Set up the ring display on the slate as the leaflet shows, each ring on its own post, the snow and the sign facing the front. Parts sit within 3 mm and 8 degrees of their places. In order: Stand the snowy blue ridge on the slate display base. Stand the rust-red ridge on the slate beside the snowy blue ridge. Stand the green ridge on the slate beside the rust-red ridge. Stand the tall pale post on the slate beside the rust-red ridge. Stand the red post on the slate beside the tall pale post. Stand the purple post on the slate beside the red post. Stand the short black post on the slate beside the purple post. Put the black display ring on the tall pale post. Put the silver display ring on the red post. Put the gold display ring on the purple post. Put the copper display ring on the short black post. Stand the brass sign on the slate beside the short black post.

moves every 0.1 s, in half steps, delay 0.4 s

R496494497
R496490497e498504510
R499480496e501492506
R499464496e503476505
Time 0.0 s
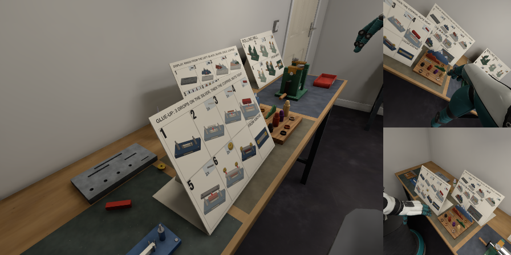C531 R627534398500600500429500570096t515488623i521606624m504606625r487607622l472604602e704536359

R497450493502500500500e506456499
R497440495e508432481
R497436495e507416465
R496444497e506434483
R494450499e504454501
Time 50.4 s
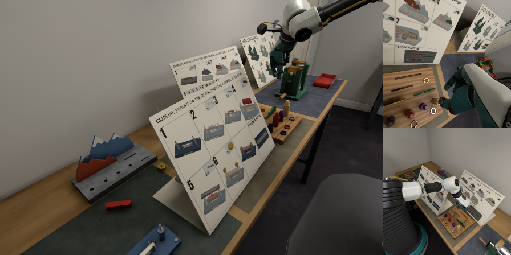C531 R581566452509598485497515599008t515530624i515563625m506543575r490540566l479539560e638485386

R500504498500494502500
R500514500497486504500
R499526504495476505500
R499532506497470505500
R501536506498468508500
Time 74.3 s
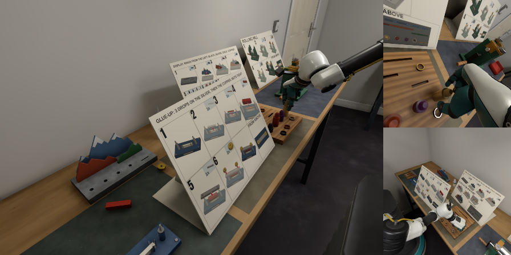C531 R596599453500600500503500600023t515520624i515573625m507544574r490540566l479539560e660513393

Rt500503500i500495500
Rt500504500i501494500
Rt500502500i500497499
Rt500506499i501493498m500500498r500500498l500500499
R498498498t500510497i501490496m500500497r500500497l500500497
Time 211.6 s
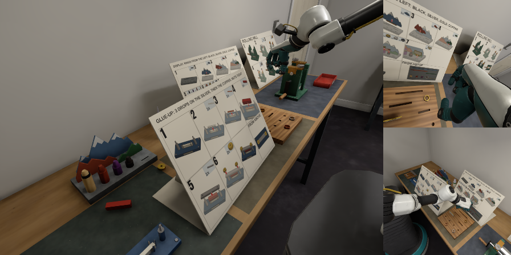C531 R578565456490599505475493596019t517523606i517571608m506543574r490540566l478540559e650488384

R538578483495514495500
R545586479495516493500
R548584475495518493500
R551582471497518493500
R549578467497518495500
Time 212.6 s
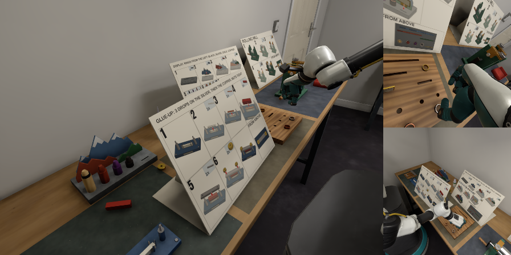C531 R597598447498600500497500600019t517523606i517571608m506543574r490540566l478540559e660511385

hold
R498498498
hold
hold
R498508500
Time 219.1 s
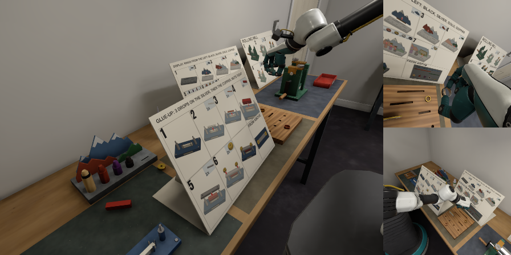C531 R575566456494600507467492594009t518529607i518562608m507544564r490543557l478541552e646485385

hold
B500500505
B500500514
B500499523
B500499533
B500499542
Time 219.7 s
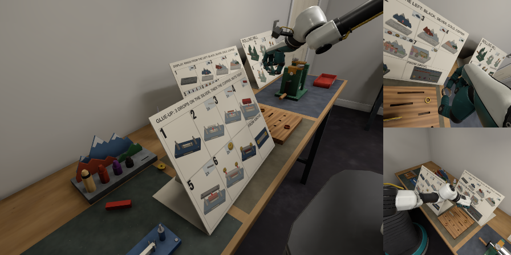C531 R574565456494600507466492594009t518529607i518562608m507544564r490543557l478541552e645485385

B500499551
B500499558
B500499565
B500499570
B500499574
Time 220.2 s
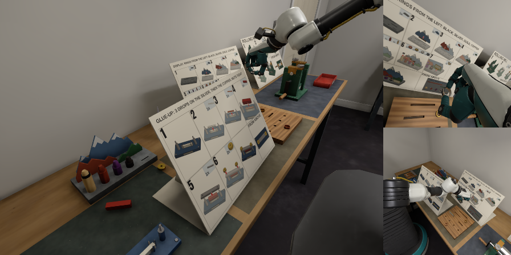C531 R555565454493600506455492589009t518529607i518562608m507544564r490543557l478541552e635485391

B500499577
B500498578
R501496496 B500498579
B500499581
B500499579
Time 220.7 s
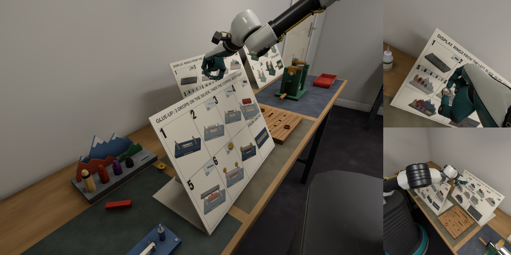C531 R507565440492600504431492572009t518529607i518562608m507544564r490543557l478541552e601485403

B500498575
B500499569
B500499565
B500499559
B500499552
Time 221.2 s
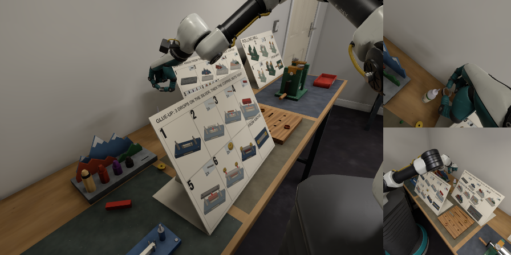C531 R469565415491600501415492551009t518529607i518562608m507544564r490543557l478541552e573485405

B500499543
B500499534
B500499525
B500500515
hold
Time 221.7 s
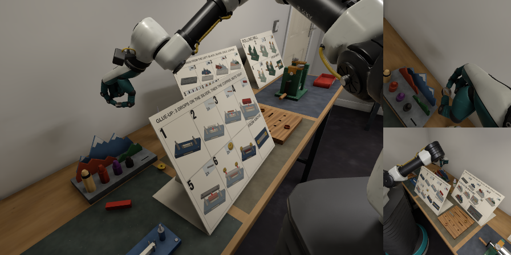C531 R444565387491600499405492531009t518529607i518562608m507544564r490543557l478541552e545485400

Rt499501499i500495497
hold
hold
R501500496
R494516491502498498500
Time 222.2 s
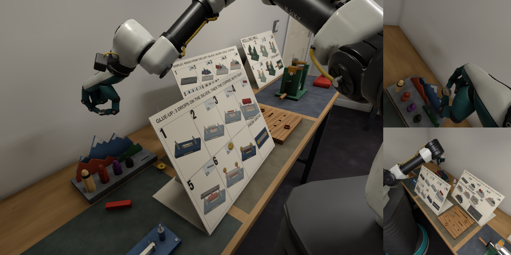C531 R437565378491600499403492525009t518529607i518561608m507544564r490543557l478541552e536485397

R486538481504496499500
R470556465502496500500
R460566453499494504500
R473576443498488500500
R495580444499484496500
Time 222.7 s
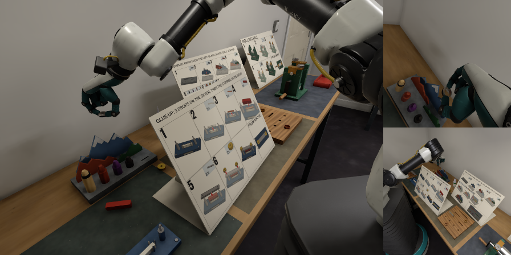C531 R436569377492600500403492523009t517528607i518561608m507544564r490543557l478541552e532485394

R513570454501484494500
R518556469503488495500
R514542482
R507530493
R503516496
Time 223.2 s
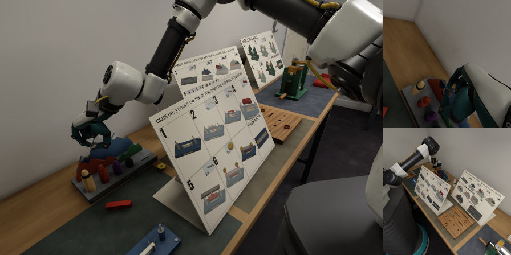C531 R431587366494600499401494515010t517528607i518561608m507544564r490543557l478541552e518487385

hold
hold
hold
hold
hold
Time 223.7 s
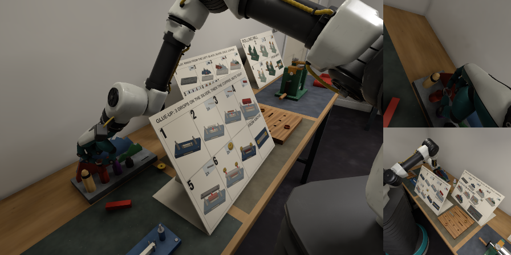C531 R433597363496600500401496511010t517528607i518561608m507544564r490543557l478541552e512492382

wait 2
R503502496500500498500
R503508495
R501512494
R500512498
R502512498
R502510498
R502508498
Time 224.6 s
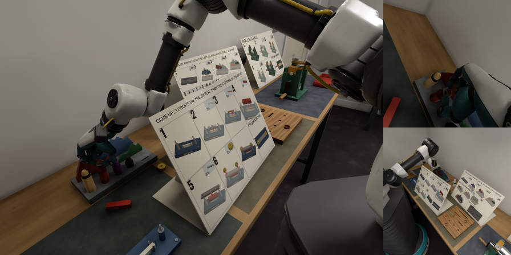C531 R433598362496600500401496511010t517528607i518561608m507544564r490543557l478541552e512493381

R502506498
R502502498
R502500498
hold
hold
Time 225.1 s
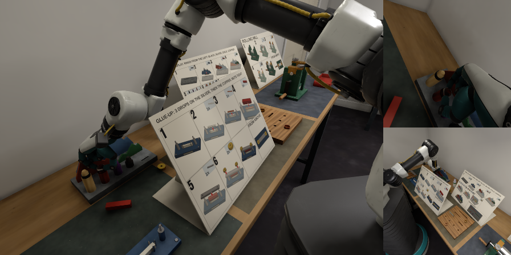C531 R433601362497600500401497511010t517528607i518561608m507544564r490543557l478541552e510495380

hold
Rt500501500i501497499
Rt500499500i500499500
Rt500498500i500502500
Rt499496500i499504500
Rt499495501i499505500
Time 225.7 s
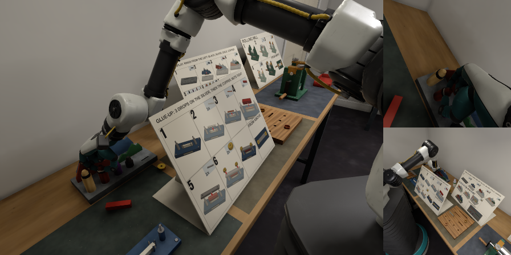C531 R433603362496600500401496511010t517528607i518561608m507544564r490543557l478541552e509496380

Rt499497500i499506500m500500501r500500501l500500501
Rt500500499m500499505r500500502
Rm500500506r500497504l501498503
R502494498m500500506r500498504l501498503
R502488498t500501500m500500505r500499502l501498503
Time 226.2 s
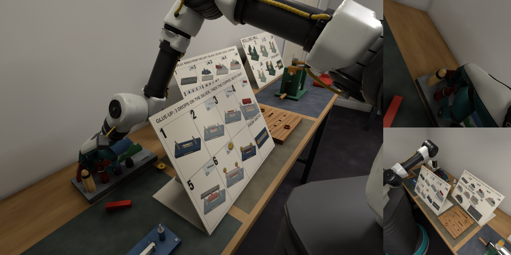C531 R433603362496600500401496511018t517523607i517567608m507544564r490543557l478541553e509496380

R502480498m500499504r500500502l500500502
R502472498r500500502l500500502
R502468498
R502466498r500500502l500500502
R502472498r500500502
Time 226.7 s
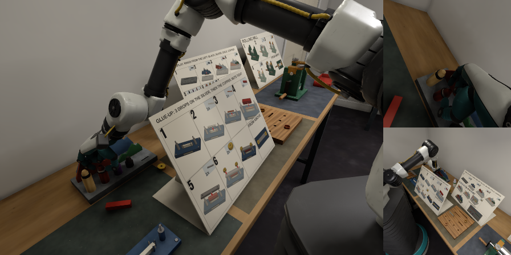C531 R432601362496600500401496511017t517524606i517569608m507544573r490540562l479539557e510495380

Rr500500502
hold
R502496498
hold
R502492498
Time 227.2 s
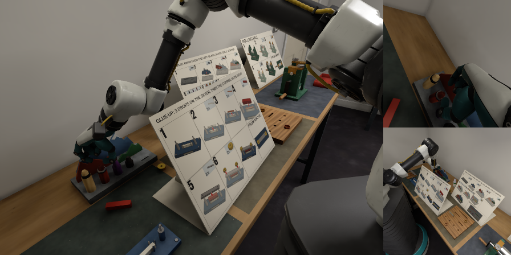C531 R433595362496600500401496511016t517525606i517569608m506543574r490540565l478539559e513491381

R502474502
R500450508500502502500t500498500i500502500
R502426523499508506500
R503412537498512508500
R506408552496516507500
R510412559494520507500
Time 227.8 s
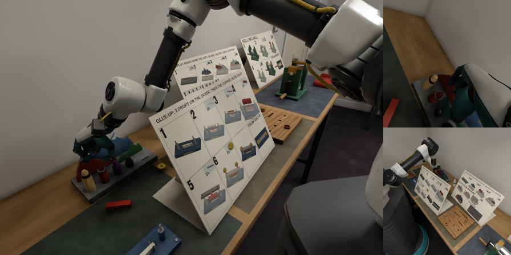C531 R432592363496600500401496511016t517525606i517569608m506543574r490540566l478539559e514490382

R521426555493520505500
R530442543491516502500
R534460525490510500500
R531474508493506496500
R518486500496502497500
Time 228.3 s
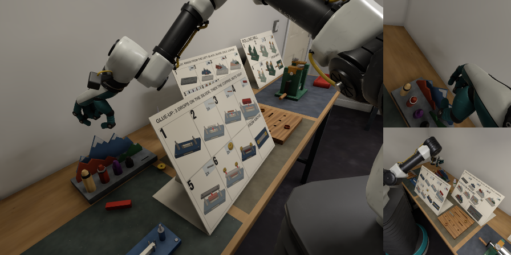C531 R433571375490599497403491524019t517523606i517571608m506543574r490540566l478539559e528485391

R507492497
hold
hold
hold
hold
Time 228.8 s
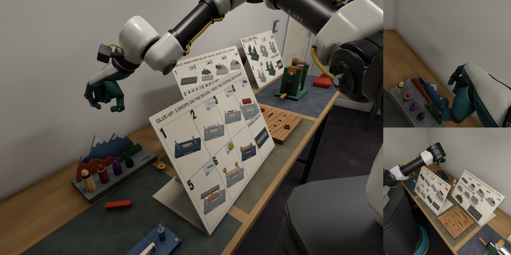C531 R440564379490599492405493531019t517523606i517571608m506543574r490540566l478539559e540488401

hold
B500500494
B499500483
B499500470
B498500458
R505496497 B498500448
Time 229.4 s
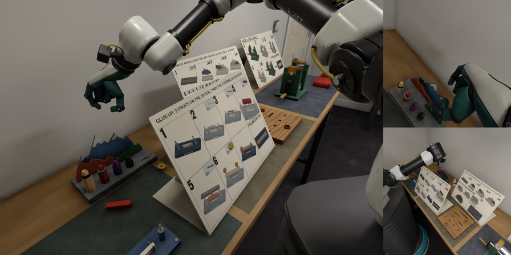C531 R440564380490599492405493531019t517523606i517571608m506543574r490540566l478539559e540488401

B498501439
B497501432
B497500427
B497500425
B497501424
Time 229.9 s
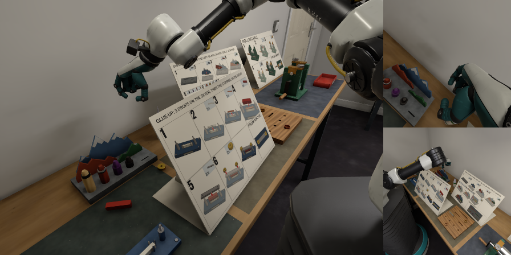C531 R459564403489599494412493547019t517523606i517571608m506543574r490540566l478539559e562488406

B497501426
B497500429
B498500436
B498500444
B498500454
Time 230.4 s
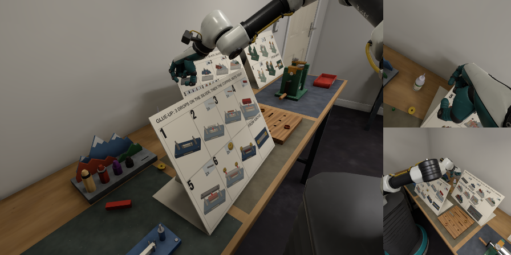C531 R498564433487599497429493570019t517523606i517571608m506543574r490540566l478539559e598488407

B498500463
B499500475
B500500488
hold
hold
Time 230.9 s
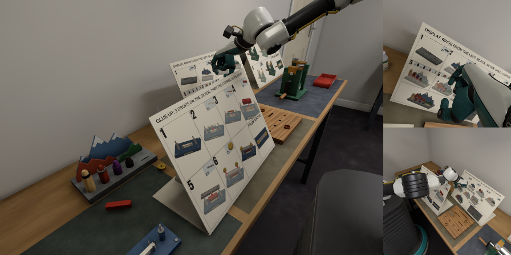C531 R529564446487599500444493583019t517523606i517571608m506543574r490540566l478539559e622488401

hold
hold
hold
R513478507498506500500
R527466516496512497500
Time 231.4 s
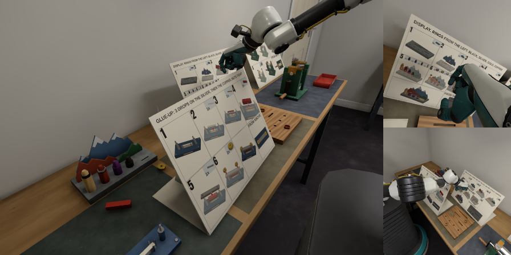C531 R533564447487599500446493584019t517523606i517571608m506543574r490540566l478539559e624488401

R545480528493522496500
R558508534491528494500
R564542537491530494500
R562566537493528493500
R559582532495526493500
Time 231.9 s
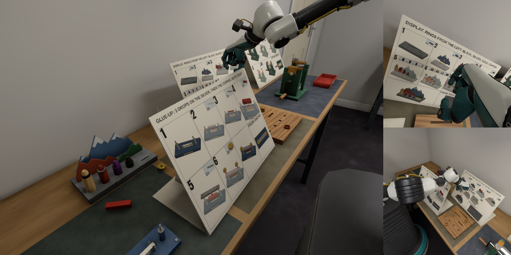C531 R536560450488599499451495587019t517523606i517571608m506543574r490540566l478539559e626488400

R557582530500526492500
R556582524502524492500
R562582519504524493500
R564580515504524493500
R567578511506522493500
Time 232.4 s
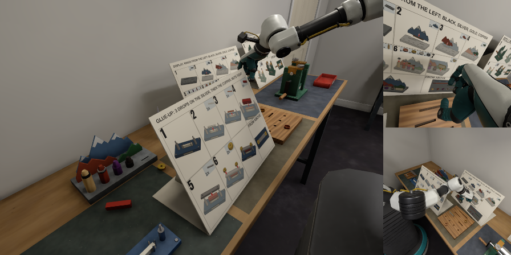C531 R554577460493600495477503597019t517523606i517571608m506543574r490540566l478539559e634503403

R560568508505518495500
R550556504503516495500
R538540502503512495500
R525528499503508496500
R511514498
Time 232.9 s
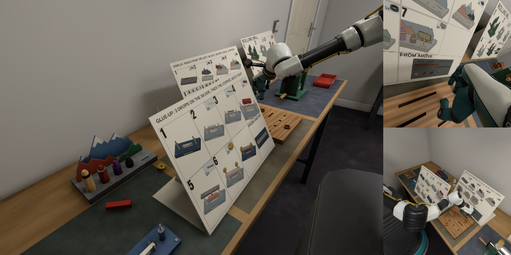C531 R569597465498600498495501600019t517523606i517571608m506543574r490540566l478539559e638515404

hold
R500496498
hold
hold
R500508498
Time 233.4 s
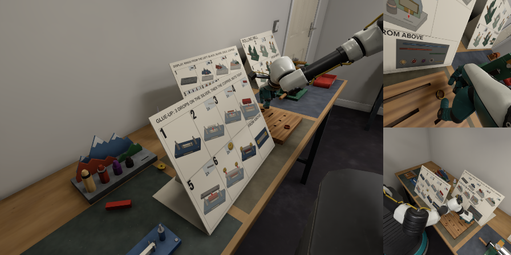C531 R576606466500600500503500600019t517523606i517571608m506543574r490540566l478539559e639519404

R498520500
R498524500
R498520498
R498514498
R498510498
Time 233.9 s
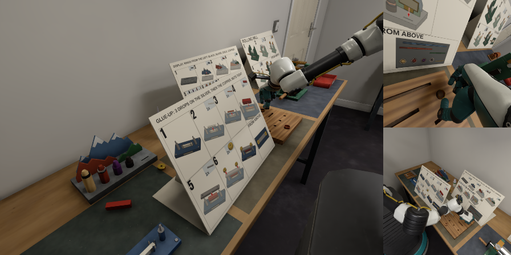C531 R576607466500600500503500600019t517523606i517571608m506543574r490540566l478539559e639519404

hold
hold
hold
hold
hold
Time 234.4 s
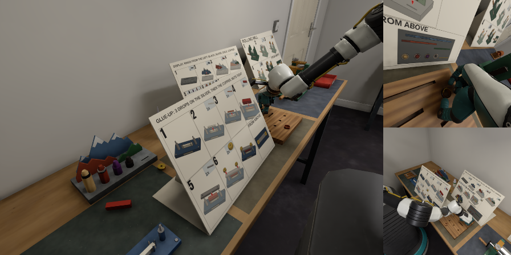C531 R576612466500600500503500600019t517523606i517571608m506543574r490540566l478539559e632515406

R502498498
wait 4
R501500496
R501502496
R500502498
Rt500505500i500495500
hold
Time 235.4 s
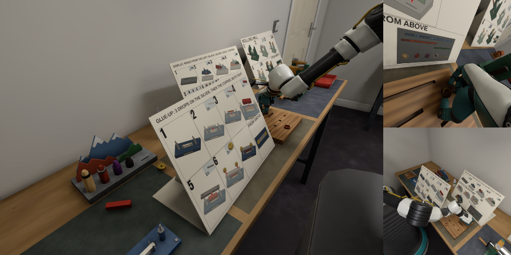C531 R576612466500600500503500600019t517523606i517571608m506543574r490540566l478539559e632515406

hold
R499498496t501502500i501496501
Ri501496501
Rt501502500i501495500
Rt500503500i500495500
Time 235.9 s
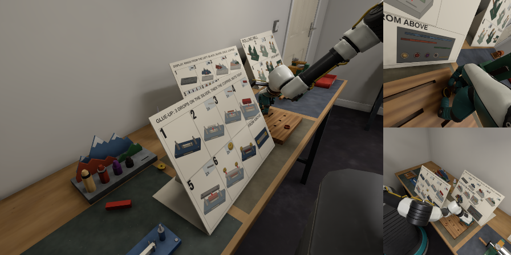C531 R576613466500600500503500600013t517527606i517567607m506543574r490540566l478539559e631515407

R501498496t500500499i500499499
Rt500502499i500498499m500500498r500500498l500501498
Rm500500497r500500497l501500497
Rt500504499i500497499m500500497l501501497
R500496498i501496499m500500497r500500497l501501498
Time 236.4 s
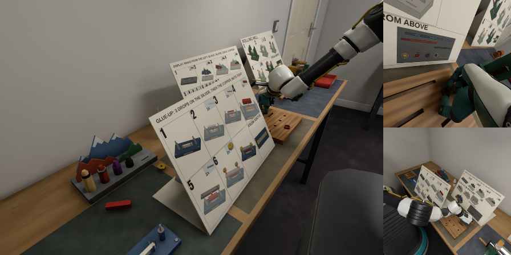C531 R576613466500600500503500600009t518529607i518563608m507543574r490540566l478539559e631515407

R500492498m500500497r500500497l500500498
R498486498m500500497l500500498
R498480498m500500497r500500497l500500498
R498478498
R500478498i500495498m500501498r500501498l500501498
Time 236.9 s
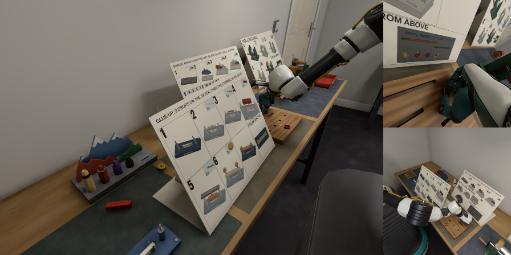C531 R576613466500600500503500600008t518530606i518563607m507543570r490540562l479540556e632515406

R500478498
R501484496
Rm500501499r499501499
hold
hold
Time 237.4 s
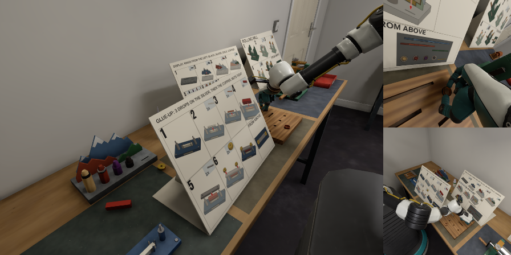C531 R576609466500600500503500600008t518530606i518563608m507544566r490541558l479540553e636517405

R492476498500498500500
R482454498502496502500
R465432499503490507500
R451422500504486509500
R440416502508482510500
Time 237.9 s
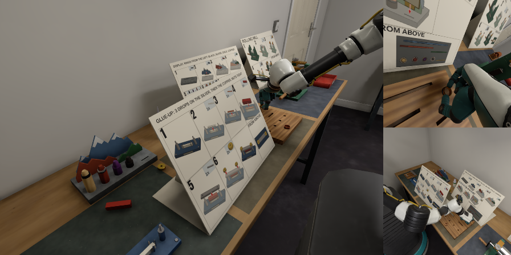C531 R576608466500600500502500600009t518530606i518563608m507545565r490542557l478541552e637518405

R436414501511480508500
R433416497511478508500
R434418493508478510500
R433418487508476510500
R431420480511474508500
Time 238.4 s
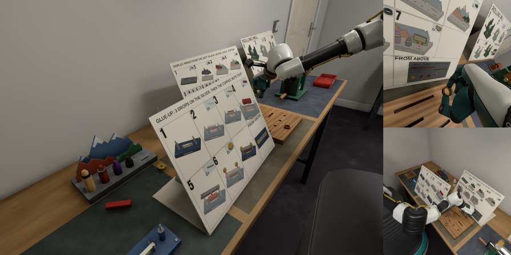C531 R564590467494600504491495600009t518530606i518563608m507545565r490542557l478541552e638514404

R426426471511472506500
R429436465507472506500
R437448461505474503500
R445462460504478503500
R460476467502482500500
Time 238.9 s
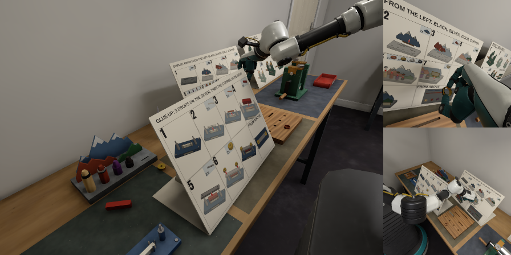C531 R548571465486598510473487595009t518530606i518563608m507545565r490542557l478541552e634504404

R472484476500486500500
R487490485
hold
R501496496
hold
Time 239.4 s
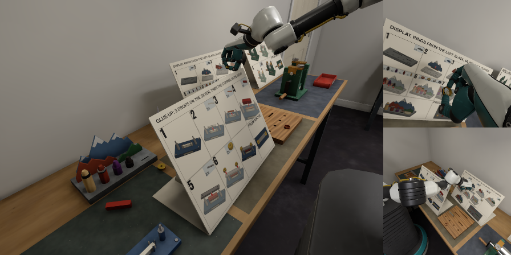C531 R533560456481598511454482587009t518530606i518563608m507545565r490542557l478541552e626490401

hold
B500500503
B500500511
B500499524
B500499537
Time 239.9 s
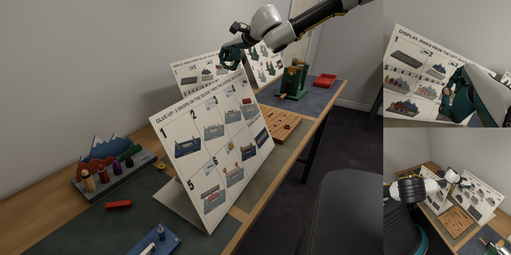C531 R531559455481598510451482585009t518530606i518563608m507545565r490542557l478541552e625489401

B500498548
B501498557
R498498498 B501498565
B501498572
B500498574
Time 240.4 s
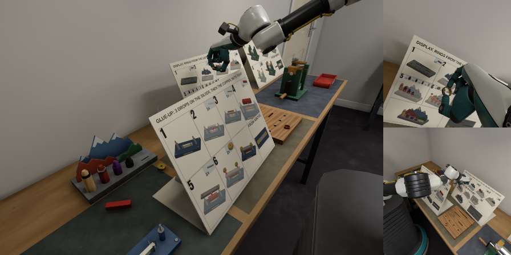C531 R517559450480598508444482581009t518530606i518563608m507545565r490542557l478541552e617489404

B500498577
B501498574
B501498571
B500498565
B500498556
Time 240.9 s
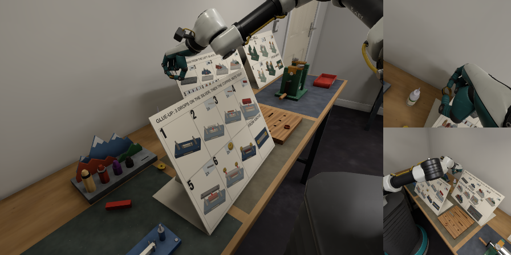C531 R473559425479598502423482561009t518530606i518563608m507545565r490542557l478541552e580489409

B500498548
B500499536
B500499524
B500499511
hold
